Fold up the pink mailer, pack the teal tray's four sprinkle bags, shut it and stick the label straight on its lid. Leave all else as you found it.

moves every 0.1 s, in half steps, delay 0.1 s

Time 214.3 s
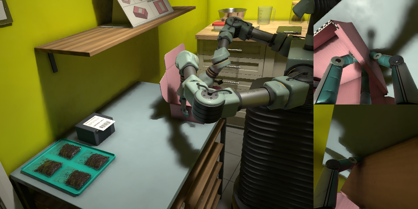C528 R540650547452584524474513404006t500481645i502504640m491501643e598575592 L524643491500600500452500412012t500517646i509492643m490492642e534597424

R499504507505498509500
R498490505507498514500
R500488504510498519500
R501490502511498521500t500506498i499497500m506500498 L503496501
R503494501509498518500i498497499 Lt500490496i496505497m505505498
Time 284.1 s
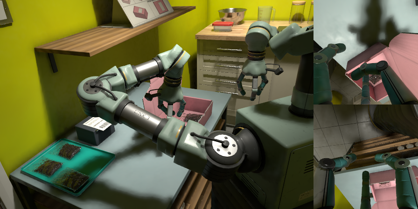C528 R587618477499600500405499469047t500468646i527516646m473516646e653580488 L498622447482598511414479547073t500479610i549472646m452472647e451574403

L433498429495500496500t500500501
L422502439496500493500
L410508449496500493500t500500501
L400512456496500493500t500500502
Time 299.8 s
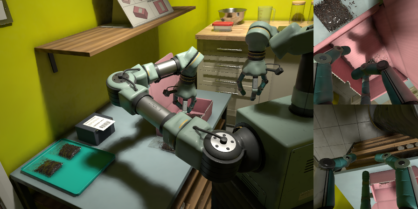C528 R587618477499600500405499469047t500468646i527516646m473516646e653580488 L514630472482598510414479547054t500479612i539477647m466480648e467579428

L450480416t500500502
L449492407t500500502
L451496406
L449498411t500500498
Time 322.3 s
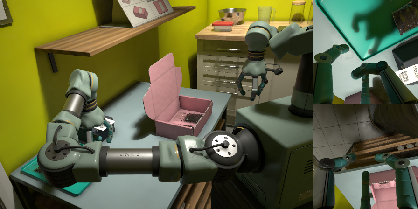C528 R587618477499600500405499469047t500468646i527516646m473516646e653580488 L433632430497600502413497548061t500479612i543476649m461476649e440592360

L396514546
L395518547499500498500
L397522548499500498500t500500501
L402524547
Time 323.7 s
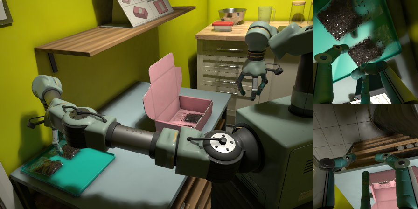C528 R587618477499600500405499469047t500468646i527516646m473516646e653580488 L399640445500600500413500548062t500479612i543476649m461476649e443589391

hold
Lm492497498
Lt500500501m495498499
hold
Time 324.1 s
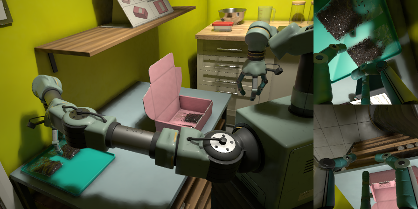C528 R587618477499600500405499469047t500468646i527516646m473516646e653580488 L399640445500600500413500548071t500478611i548472647m453473647e443589391

Lt500500501
Lt500500502
hold
Lt500500502
Lt500501500
Lt500500498
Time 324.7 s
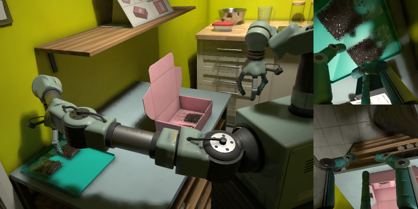C528 R587618477499600500405499469047t500468646i527516646m473516646e653580488 L399640445500600500413500548073t500479612i548472647m451472647e443589390

Lt500500498
Lt500500498
hold
L502500499502500499500t500501500
L499504503505500497500t500501500
L496512505511500495500
L497516507514500493500t500500499
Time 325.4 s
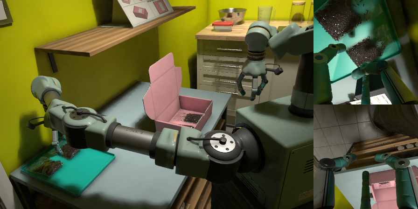C528 R587618477499600500405499469047t500468646i527516646m473516646e653580488 L398641446502600502413501548072t500479612i548472647m451472647e443589391

L498522504514500493500
L498524501
L500524500
L503518498t500500501
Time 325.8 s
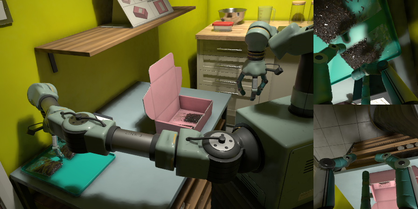C528 R587618477499600500405499469047t500468646i527516646m473516646e653580488 L398645447505599509413501549072t500479611i548472647m451472647e443592390

L503510498
hold
L503498498t500500499
Lt500501500i501500500
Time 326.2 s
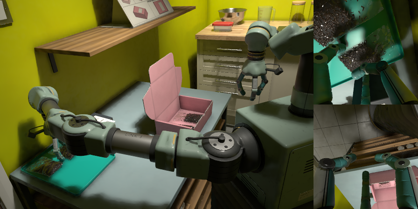C528 R587618477499600500405499469047t500468646i527516646m473516646e653580488 L398648447505599509413500549072t500479611i548472647m451472647e442594389

Lt500501500
Lt500500499i501500499
hold
L501498494t500499498i501500499
L500496493
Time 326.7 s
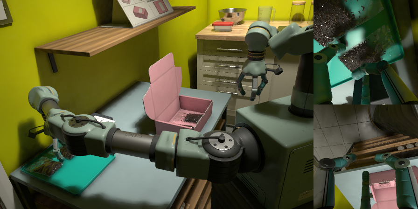C528 R587618477499600500405499469047t500468646i527516646m473516646e653580488 L398648447505599509413500549072t500480611i549472646m451472647e442594389

Li500500501m500499499
Lm501499499
Lt500500501
Li499500500
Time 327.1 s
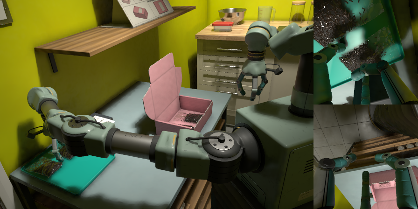C528 R587618477499600500405499469047t500468646i527516646m473516646e653580488 L397648446505599509413500549073t500479609i549472647m452472646e442594389

Lt500500502m500500501
Lt500500502i501499500m506504500
Lt500500501i494503500m504503501
Lt500501499m504503500
Lt500501500m503502501
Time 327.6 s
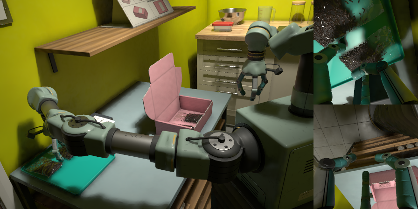C528 R587618477499600500405499469047t500468646i527516646m473516646e653580488 L397648446505599509413500549069t500479612i548472647m455474647e442594389

Lt500501500m504502501
Lt500500499
hold
Lt500500498
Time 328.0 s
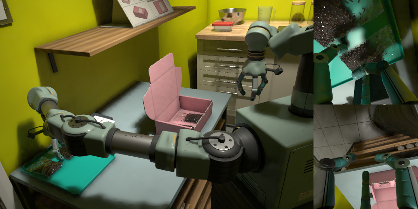C528 R587618477499600500405499469047t500468646i527516646m473516646e653580488 L397648446505599509413500549067t500480610i546474647m455475648e442594389

Lt500500499
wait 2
L502500499497500502500
L503502501493500504500
L502502499492500505500
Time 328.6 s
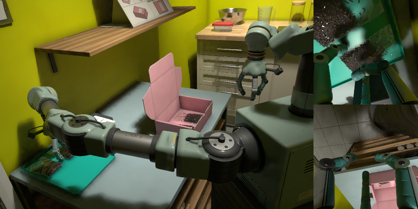C528 R587618477499600500405499469047t500468646i527516646m473516646e653580488 L397648446505600507413501549067t500480609i546474647m455475648e443594390

L502502499490498507500
L501504497490498507500
L501506497490500507500
L501506497492500505500t500500499
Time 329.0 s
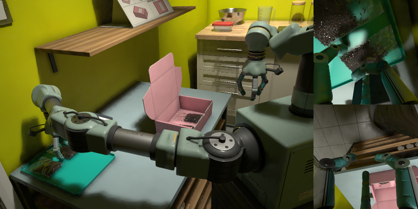C528 R587618477499600500405499469047t500468646i527516646m473516646e653580488 L397648446502600502412500548067t500480609i545474647m455475648e443593392

hold
Lm503501500
hold
hold
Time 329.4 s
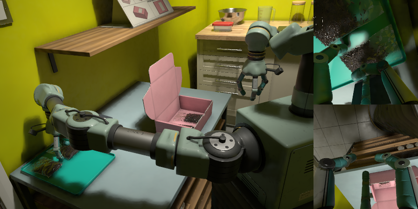C528 R587618477499600500405499469047t500468646i527516646m473516646e653580488 L397649446500600499412501548065t500480608i544475647m456475647e444593393

hold
Lt500500501i497501500
L504492495i497502500
L512472490500500500500t500499501i496502500
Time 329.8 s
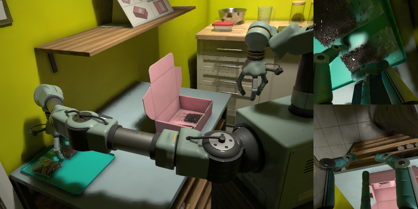C528 R587618477499600500405499469047t500468646i527516646m473516646e653580488 L397649446500600499412501548064t500480609i542475647m456475647e443593393

L525450484t500499501
L547438477t500499502
L567442471502500499500t500500502i497501500m502500500
L588458462t500500501
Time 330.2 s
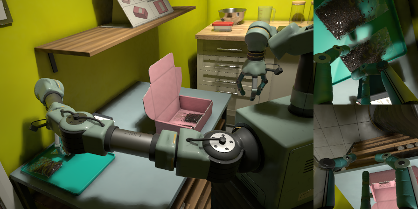C528 R587618477499600500405499469047t500468646i527516646m473516646e653580488 L402641443500600499412500548062t500479611i541477647m457476647e442590387

L597474458t500501500i497502500m502501500
L590484463i498501500
L579490470m502501500
L568490477t500500499
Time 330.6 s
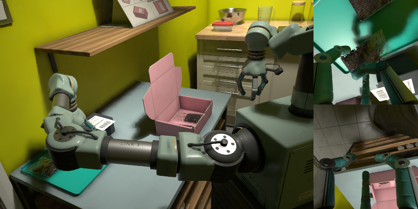C528 R587618476499600500405499469047t500468646i527516646m473516646e653580488 L419637436500600500412500548060t500480611i539478647m458476647e440591370

L571490477
L589486471500500500500t500500499m502500500
L607484466501500502500t500500499
L620476467503500505500m502501500
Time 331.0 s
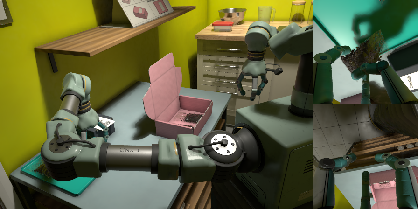C528 R587618477500600500405499469047t500468646i527516646m473516646e653580488 L432636432500600500412500548060t500479610i539478647m458476648e440592365

L623472472504500507500
L623472477504500507500t500500501m502501500
L621474481504500507500e502482513
L620472486504500507500t500500502i499501500m501500500
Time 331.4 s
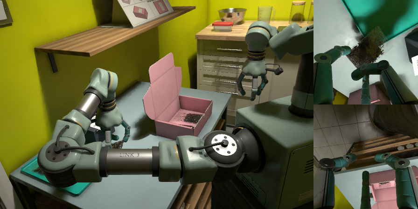C528 R587618477499600500405499469047t500468646i527516646m473516646e653580488 L453631428495600503412494548058t500479610i538478647m460477648e440592360

L620470494505500508500t500499502
L621472500505500508500
L617474507503500508500
L598478515502500506500t500501500
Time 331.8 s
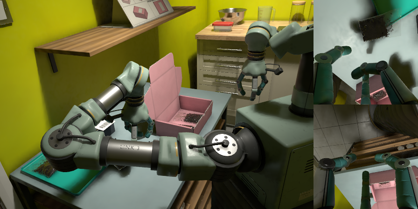C528 R587618477500600500405499469047t500468646i527516646m473516646e653580488 L474627427489599507413487547058t500479612i538478647m460477648e440587367

L579480522502500503500
L564482525502500503500
L563482531502502503500t500501499
L570484550503502505500t500500499e535466601
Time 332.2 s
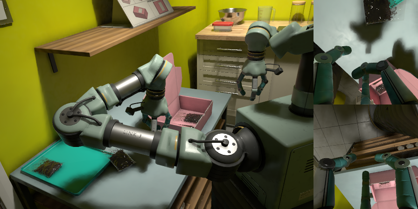C528 R587618477500600500405499469047t500468646i527516646m473516646e653579488 L489623431485599508414483547057t500480612i538478647m460477648e444581387

L576486572504500507500t500500499
L571488590t500499498
L562492598t500499499
L555496603
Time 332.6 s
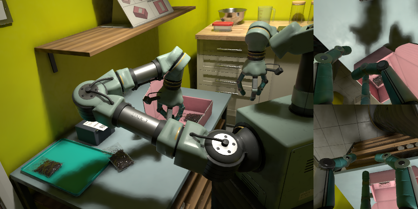C528 R587618477499600500405499469047t500468646i527516646m473516646e653579488 L500621444482598509414479547057t500479610i538478647m460477648e450576402

L554498605t500500501
L557500606t500500501
L559502605t500500502
L557502602
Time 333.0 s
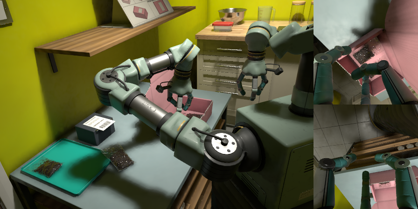C528 R587618477499600500405499469047t500468646i527516646m473516646e653579488 L510622463482598509414480547058t500479611i538478647m460477648e461574419

L553506599
L552520598t500501500
L546542592
L534570571
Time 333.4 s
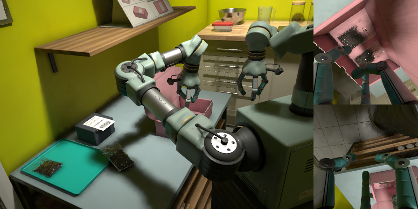C528 R587618477499600500405499469047t500468646i527516646m473516646e653579488 L520624482482598509414480547057t500479612i538478647m460477648e474573433

L519588547t500500499
L508586523
L503566508t500500498
L500536500t500500499
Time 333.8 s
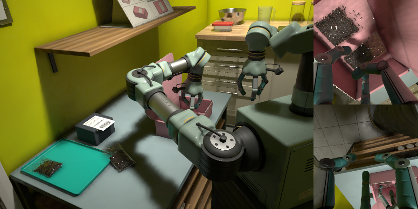C528 R587618477499600500405499469047t500468646i527516646m473516646e653579488 L524639491482598509414480547057t500479611i538478647m460477648e480583441

L501514497
hold
Lt500499501
hold
Lt500499502
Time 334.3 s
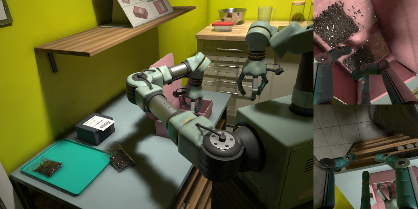C528 R587618477499600500405499469047t500468646i527516646m473516646e653579488 L524643491482598510414479547057t500479611i538478647m460477648e480586441

Lt500500501
L498498497t500501500
Lt500501500
Lt500501500
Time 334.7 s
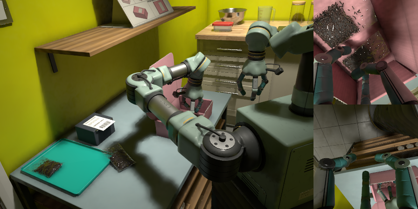C528 R587618477499600500405499469047t500468646i527516646m473516646e653579488 L524643491482598510414479547057t500479612i538478647m460477648e480586441

Lt500500499
Lt500500499
Lt500500499
L499496498
L499480498t500499501
L499456496
L495428489
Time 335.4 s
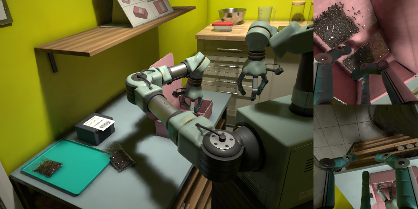C528 R587618477499600500405499469047t500468646i527516646m473516646e653579488 L524642491482598510414480547057t500479611i538478647m460477648e480586441

L487408477t500500502
L476412451
L463430424t500500502
L451458403
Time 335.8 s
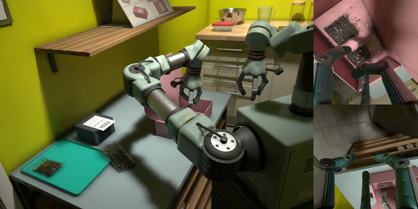C528 R587618477499600500405499469047t500468646i527516646m473516646e653579488 L521626485482598510414479547058t500479614i538478647m460477648e475574435

L444482396t500500498
L440496393t500501498
L440498393
L443496391t500500498
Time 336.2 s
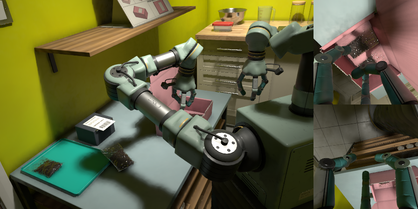C528 R587618477499600500405499469047t500468646i527516646m473516646e653580488 L512623469482598511414479547058t500479612i538478647m460477648e465574424

L446496387e438518412
L447498389t500500499
L445500393
L440502401496506498500t500500501
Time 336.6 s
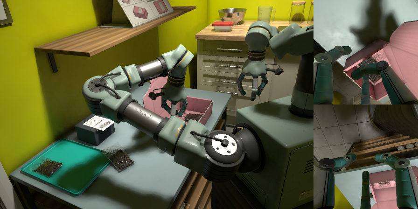C528 R587618477499600500405499469047t500468646i527516646m473516646e653580488 L502623450482598511414479547058t500479611i538478647m460477648e453576408

L432508411494514494500
L431514428493518493500t500500501
L435516452495516492500t500500502
L439516468496514493500
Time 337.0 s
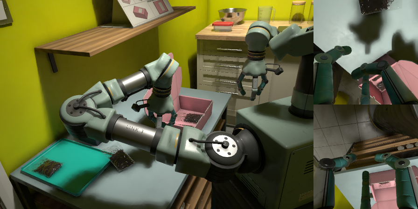C528 R587618477499600500405499469047t500468646i527516646m473516646e653580488 L490625433486599509417483553058t500479612i538478647m460477648e444581387

L438514478496512493500t500500502
L426518481494514494500
L408524483493518493500t500500498
L395532492492520491500
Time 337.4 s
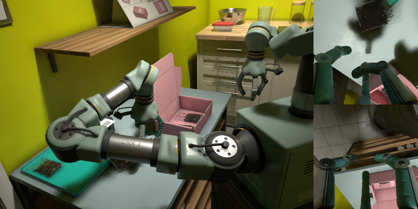C528 R587618477499600500405499469047t500468646i527516646m473516646e653580488 L478628429491599507421489561057t500479614i538478647m460477648e441587371

L391540502491520489500
L404540510490518492500t500500498
L424534516491514494500t500500499
L455522515495510496500
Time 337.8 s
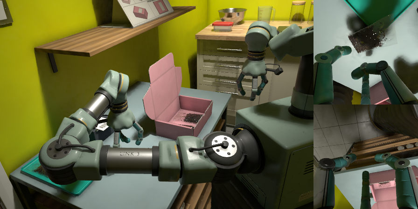C528 R587618476499600500405499469047t500468646i527516646m473516646e653580488 L459635428499600502429498570058t500479611i538478647m460477648e440592362

hold
L497500502t500500501
hold
Lt500500502
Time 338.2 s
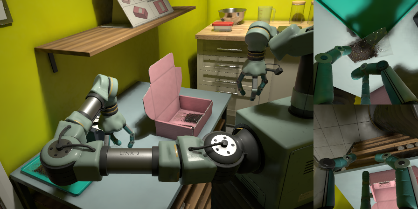C528 R587618477499600500405499469047t500468646i527516646m473516646e653580488 L453638430501600500432501573058t500479611i538478647m460477648e440593363

hold
Lt500500502
Lt500500502
L506496501t500500501
Lt500500498
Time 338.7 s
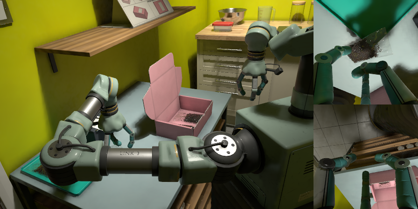C528 R587618477499600500405499469047t500468646i527516646m473516646e653580488 L453638430501600500432500573058t500479614i538478647m460477648e440593363

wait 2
Lt500500498
hold
Li512493500m488493499
hold
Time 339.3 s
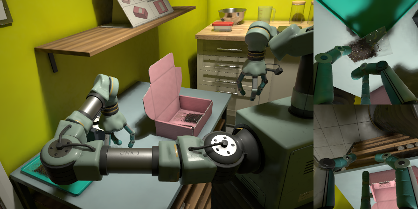C528 R587618477499600500405499469047t500468646i527516646m473516646e653580488 L453638431501600500432500573058t500479611i538478647m460477648e440593363

Lt500500501i512493500m488493499
Li509494499m493496499
Lt500500502
hold
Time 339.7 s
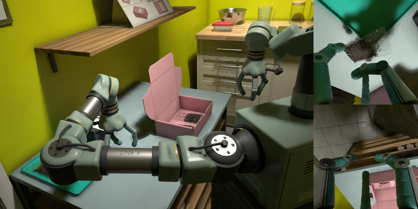C528 R587618477499600500405499469047t500468646i527516646m473516646e653580488 L453638431501600500432501573078t500478611i551470647m447469647e440593363

Lt500500502
Lt500500502i501500500
Lt500500501
Lt500500498
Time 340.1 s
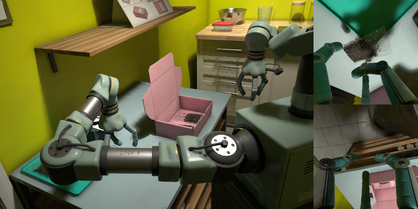C528 R587618477499600500405499469047t500468646i527516646m473516646e653580488 L453638431501600500432501573082t500479614i555468646m446468646e440593363

Lt500501498
hold
Lt500500498
hold
L502498499
L498504504499502503500
L495512508498504504500t500500501
L490524511494508506500
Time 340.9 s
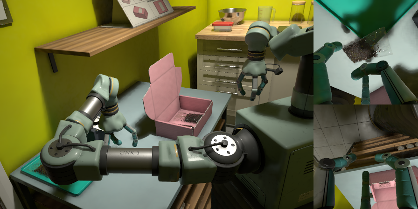C528 R587618477499600500405499469047t500468646i527516646m473516646e653580488 L453639431500600500432500574082t500479610i555468646m446468646e440593363

L490532511494510506500
L493538507496508505500t500500501
L497538502t500500502
L500532500t500500502
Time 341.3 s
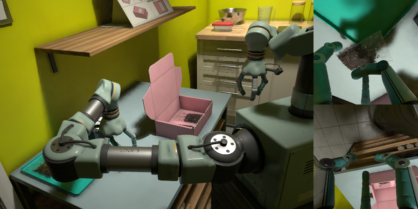C528 R587618477499600500405499469047t500468646i527516646m473516646e653580488 L451645433497600497436501577082t500479612i555468646m446468646e440594366

L502524499
Lt500500497
Lt500500498
Lt500500498
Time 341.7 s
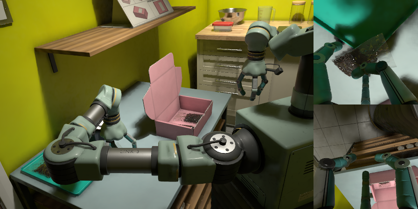C528 R587618477499600500405499469047t500468646i527516646m473516646e653580488 L451650433497600497436500577082t500479612i555468646m446468646e439596366

Lm498500501
Lm497500501
hold
Li497502500
Lt500500501i488507501m500500499
Li489506501m504502500
Lt500500501i491505501m513507501
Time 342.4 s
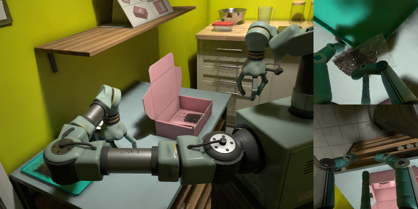C528 R587618477499600500405499469047t500468646i527516646m473516646e653580488 L451650433497600497436501577077t500478611i547473647m444468647e439596366

Lt500500501i492505501
Lt500500502i492505501
Lt500500502i492505501
Li492505500
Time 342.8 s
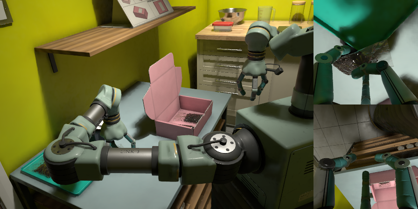C528 R587618477499600500405499469047t500468646i527516646m473516646e653580488 L451649433497600497436501577064t500479613i539478648m453473648e439596366

Lt500500498i491505500
Lt500501498i491505499
Li492504499
Lt500500498i492504499
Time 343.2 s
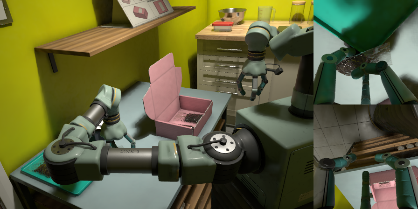C528 R587618477499600500405499469047t500468646i527516646m473516646e653580488 L451649433497600497436501577055t500479612i529484648m454474648e439596366

Li492504499
Lt500500499i492504499
Li493504499
L502500499t500500501i493503500
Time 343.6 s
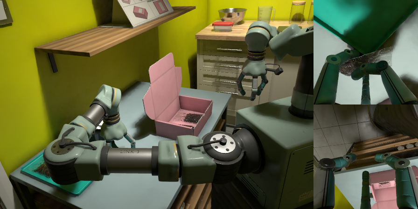C528 R587618477499600500405499469047t500468646i527516646m473516646e653580488 L451649433497600497436501577050t500479610i521488647m454474648e439596366

Li493503500m503501500
Lt500500501i492503499
Lt500500501i491503497
L509500499499498503500t500500502i491502497e500492507
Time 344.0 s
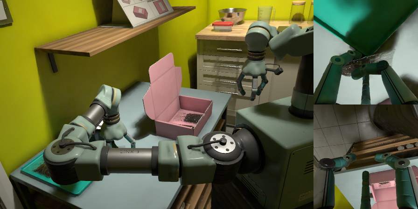C528 R587618477499600500405499469047t500468646i527516646m473516646e653580488 L451649433497600497436501577045t500479612i515492647m453474647e439596366

L518498498499494503500i495500497
L534498497499490503500t500500502i499498498
L547500498498484501500i504496500
L557498499498480501500t500500502i507495501
